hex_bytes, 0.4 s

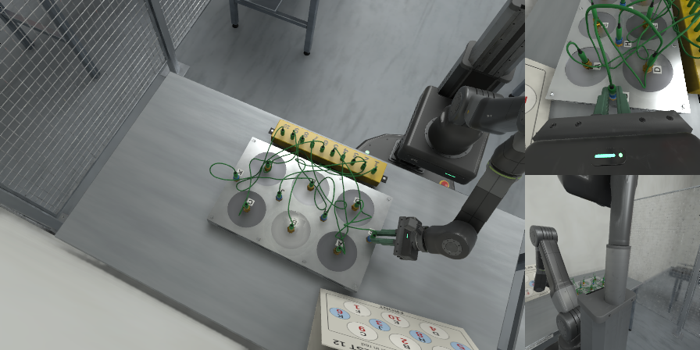R 330 1108 255, -68 70 20, 28 0 96, 12. Base. Camera 1195, 0 93 38, 100 0 0

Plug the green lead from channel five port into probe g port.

77F801874800800800FF1800800800
